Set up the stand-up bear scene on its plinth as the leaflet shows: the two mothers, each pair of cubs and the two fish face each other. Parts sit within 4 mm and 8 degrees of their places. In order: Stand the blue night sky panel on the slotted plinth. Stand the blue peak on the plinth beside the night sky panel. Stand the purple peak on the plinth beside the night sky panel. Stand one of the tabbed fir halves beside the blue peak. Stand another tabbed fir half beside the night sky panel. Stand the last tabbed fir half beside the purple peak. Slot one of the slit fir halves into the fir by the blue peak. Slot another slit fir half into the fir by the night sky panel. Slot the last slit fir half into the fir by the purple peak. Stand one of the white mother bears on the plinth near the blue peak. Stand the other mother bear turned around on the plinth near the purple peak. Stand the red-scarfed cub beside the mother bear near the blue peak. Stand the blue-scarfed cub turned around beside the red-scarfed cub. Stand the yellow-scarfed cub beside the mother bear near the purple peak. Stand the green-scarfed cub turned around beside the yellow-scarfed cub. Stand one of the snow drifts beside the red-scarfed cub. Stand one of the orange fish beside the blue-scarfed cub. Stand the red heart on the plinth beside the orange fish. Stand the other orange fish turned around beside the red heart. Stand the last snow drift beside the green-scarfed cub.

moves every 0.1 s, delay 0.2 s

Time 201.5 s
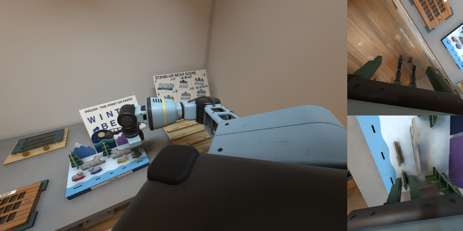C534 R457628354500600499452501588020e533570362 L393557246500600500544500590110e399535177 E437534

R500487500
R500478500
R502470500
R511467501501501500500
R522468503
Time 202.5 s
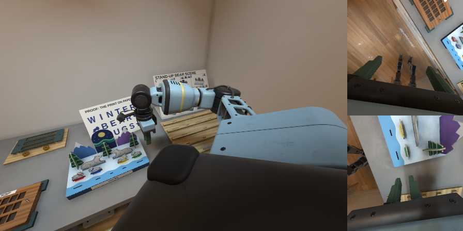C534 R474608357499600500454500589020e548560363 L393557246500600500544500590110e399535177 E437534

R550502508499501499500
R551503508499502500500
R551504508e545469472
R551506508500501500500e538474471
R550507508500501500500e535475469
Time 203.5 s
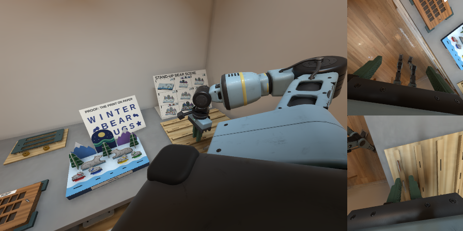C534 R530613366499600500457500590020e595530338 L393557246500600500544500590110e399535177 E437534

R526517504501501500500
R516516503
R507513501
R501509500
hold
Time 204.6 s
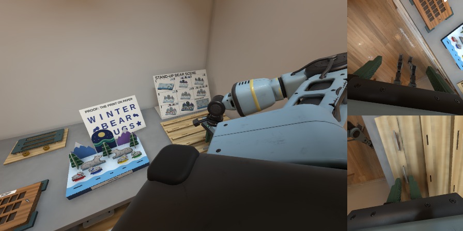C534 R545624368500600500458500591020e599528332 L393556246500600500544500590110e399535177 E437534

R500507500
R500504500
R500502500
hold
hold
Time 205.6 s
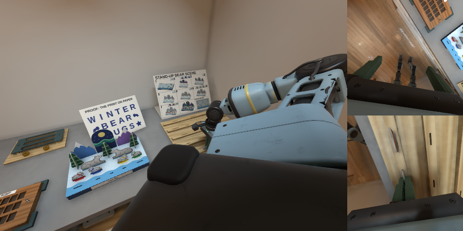C534 R544630369500600500459500591003e597529335 L393556246500600500544500590110e399535177 E437534

R500492501
R498485500500500500500e505498494
R492479497e505498494
R485477494e502498497
R473481489
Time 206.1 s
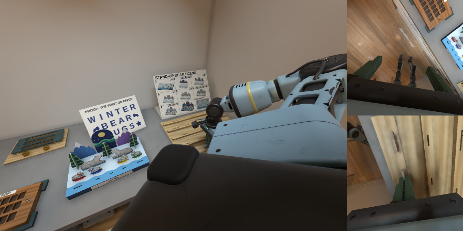C534 R543625368500600500459500591002e598529333 L393557246500600500544500590110e399535177 E437534

R461485485499499500500
R454489483
R452491483
R452493482500499500500
R452495482
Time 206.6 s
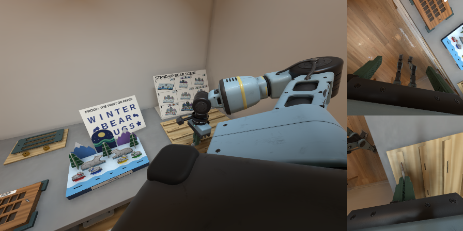C534 R524616361500600500458500591002e594531339 L393557246500600500544500590110e399535177 E437534

R451496482500499500500
R451496482
R452497482500499500500
R452498482
R451498482500499500500
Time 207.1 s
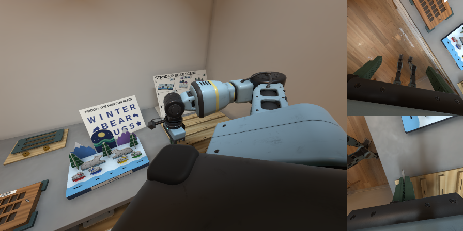C534 R500614352500600500457500590002e576544355 L393557246500600500544500590110e399535177 E437534

R451498482e445529514
R451499482500499500500e445523510
R451500482e444521505
R451500482500499500500
R451501482
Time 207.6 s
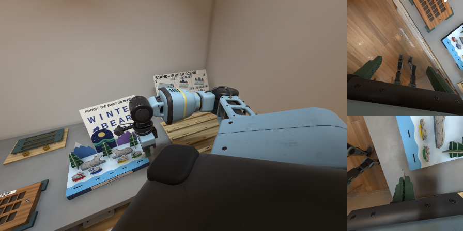C534 R471613341500600500455500589002e548560363 L393556246500600500544500590110e399535177 E437534

R452502482
R451502482500499501500
R451503482
R451503483501499500500
R452504483
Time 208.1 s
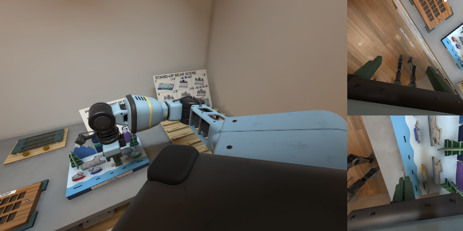C534 R444613331500600499454501589002e517569360 L393556246500600500544500590110e399534177 E437534

R452506482500499501500
R455508483
R459509485
R466511489
R474513491
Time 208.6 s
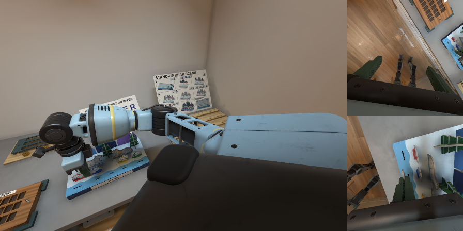C534 R418617321501600499453501588002e492572349 L393556246500600500544500590110e399535177 E437534

R485513495e489500490
R494513498
R498508500
R500503500500499500500
hold
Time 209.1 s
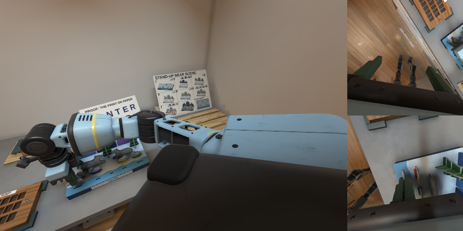C534 R408624318500600500453500588002e482573341 L393557246500600500544500590110e399535177 E437534

hold
hold
R500503500
R501505500
R501506499
R500506500
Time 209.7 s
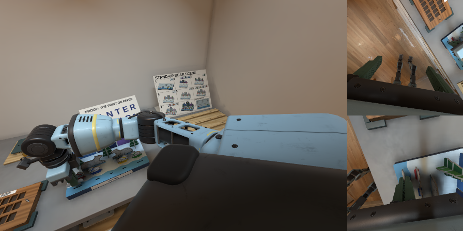C534 R408624318500600500452500588002e482573340 L393557246500600500544500590110e399535177 E437534

R500506500
R500505500
R500505500
R500506501
R500506501
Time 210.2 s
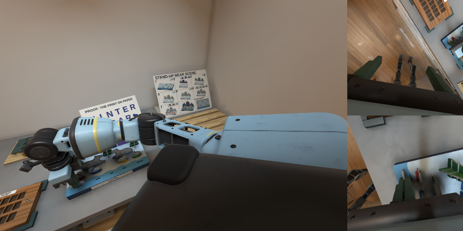C534 R408627317500600500452500588002e482575340 L393557246500600500544500590110e399535177 E437534

R500505500
R500503500501500501500
hold
hold
R500500500
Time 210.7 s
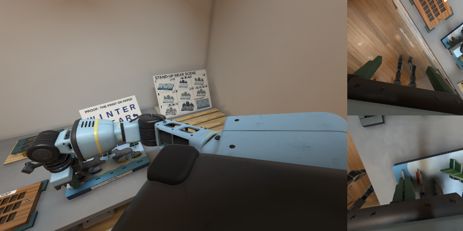C534 R408629317500600500452500588002e482576340 L393557246500600500544500590110e399535177 E437534

hold
hold
hold
R500500500500500500518
hold
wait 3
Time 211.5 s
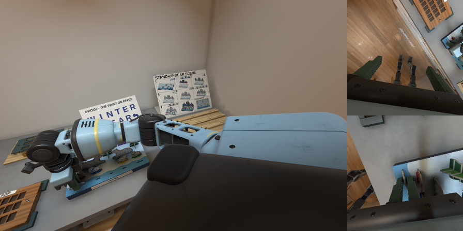C534 R409629317500600500452500588020e483576340 L393557246500600500544500590110e399535177 E437534

R500495500
R500488500
R500478500
R501469501
R514469506
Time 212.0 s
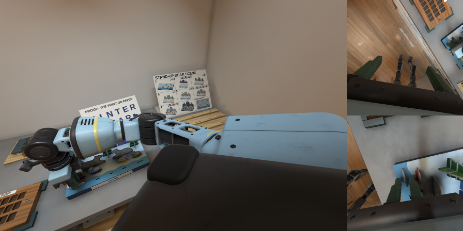C534 R409627317500600500452500588020e482575340 L393557246500600500544500590110e399535177 E437534

R533475511
R545482516
R550489518499501499500
R551494518
R552496518500501499500e549495523
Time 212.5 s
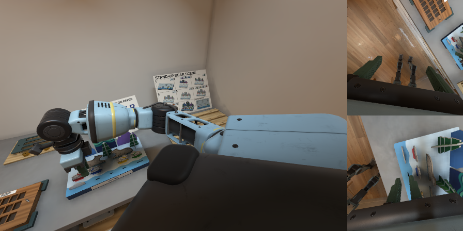C534 R421612322499600501452499588020e492571349 L393557246500600500544500590110e399535177 E437534

R552497519e551492520
R552499518
R552500518499501499500
R551501518
R552501518500501500500
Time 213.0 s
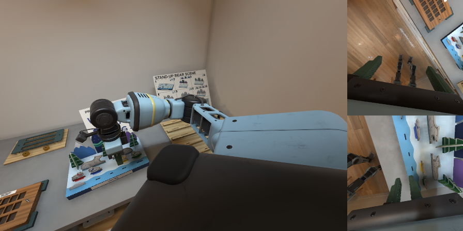C534 R451610333499600500454499589020e519568361 L393557246500600500544500590110e399535177 E437534

R551501518500501500500
R552503518
R551504518500501499500
R551504519
R551504519500501500500
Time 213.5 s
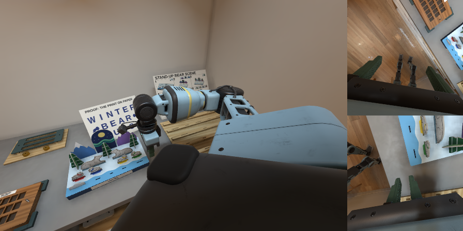C534 R480611343500600500455499589020e551559363 L393557246500600500544500590110e399535177 E437534

R551506518
R551507518500502500500e546468472
R548509517
R545511516
R538512514
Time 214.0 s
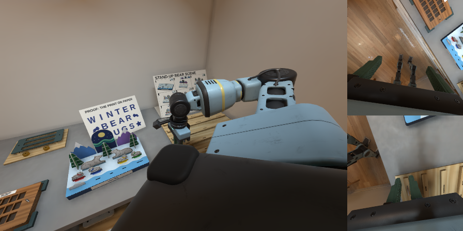C534 R505614353500600501457499590020e580541352 L393557246500600500544500590110e399535177 E437534

R530513512500501500500
R520514508
R511514504
R504510501
R501504500
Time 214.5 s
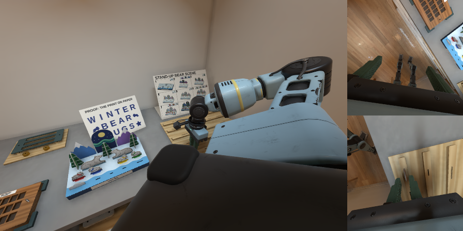C534 R524620360500600500458500591020e591532341 L393557246500600500544500590110e399535177 E437534

hold
hold
R498508500
R497515501
R498515500
R500512500
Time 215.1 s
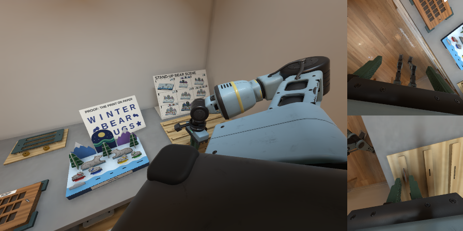C534 R525624360500600500458500591020e590532342 L393557246500600500544500590110e399535177 E437534

R500508500
R501504500
hold
R500500500
R499500500500500500480
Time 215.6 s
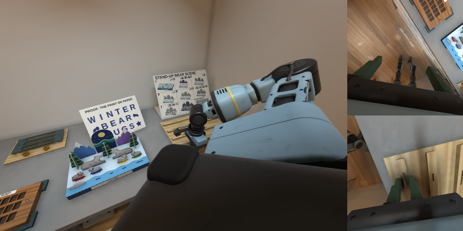C534 R524630360500600500458500591020e588534345 L393557246500600500544500590110e399535177 E437534

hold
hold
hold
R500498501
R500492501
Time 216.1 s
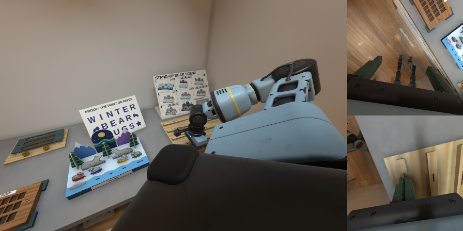C534 R524630360500600500458500591003e588534345 L393557246500600500544500590110e399535177 E437534

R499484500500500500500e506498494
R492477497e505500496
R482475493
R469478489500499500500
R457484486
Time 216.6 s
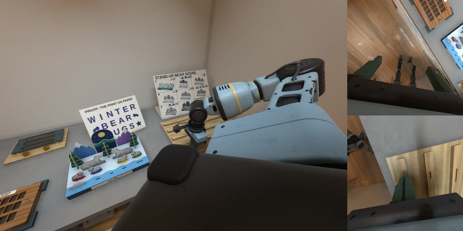C534 R523623359500600500458500591004e590533343 L393557246500600500544500590110e399535177 E437534

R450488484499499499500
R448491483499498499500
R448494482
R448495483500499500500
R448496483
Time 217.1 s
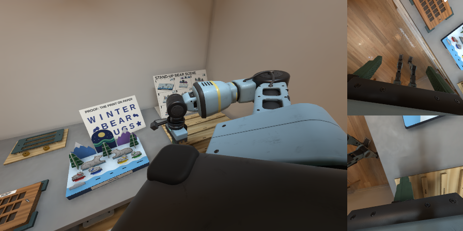C534 R503615353500600500457500590000e575545355 L393557246500600500544500590110e399535177 E437534

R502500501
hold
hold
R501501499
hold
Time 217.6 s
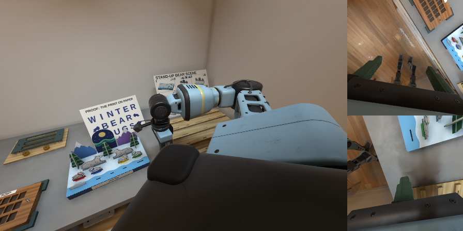C534 R489614348501600500456500590000e565553360 L393557246500600500544500590110e399535177 E437534

R500501500500500500520
R507500502
R516501505500501500500
R526503509
R534504511
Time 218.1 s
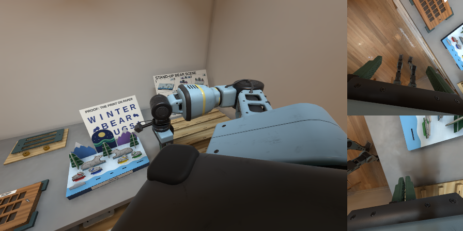C534 R490614348500600500456500590012e566552360 L393557246500600500544500590110e399535177 E437534

R539504513500501500500
R541504514
R541504513500501500500e529476476
R539504513e526480476
R533504511500501500500
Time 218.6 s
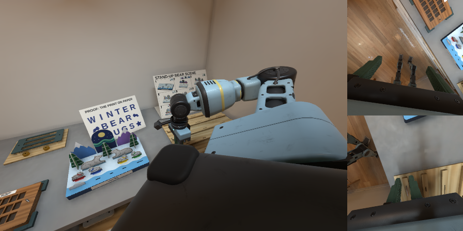C534 R506616354500600500457501590020e582538350 L393557246500600500544500590110e399535177 E437534

R525503508
R515501505
R506500502
R501500501
hold
